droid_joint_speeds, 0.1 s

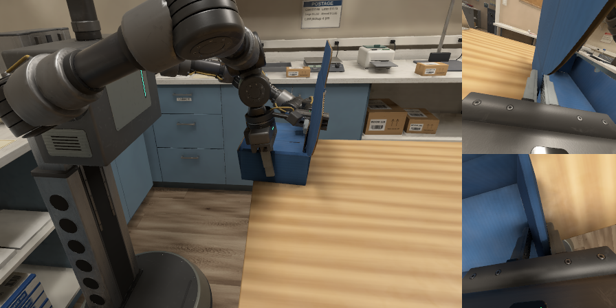R joints 114 8 -113 106 -67 5 13, 516 -69 37, 20 -1 -98, -9 -100 0, 29. L joints 75 32 -111 57 42 68 -75, 622 127 60, -13 -99 1, -99 13 7, 8. Torso joints 675. Base. Camera 533 -710 413, -16 87 -46, 99 16 -4

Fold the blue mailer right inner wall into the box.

[0.17, -0.01, -0.03, 0.05, 0.05, 0.13, 0.05, 0.75, 0.02, 0.02, -0.04, 0.06, 0.02, -0.03, -0.02, 0.95, 0.007, 0.000, 0.000, 0.00]
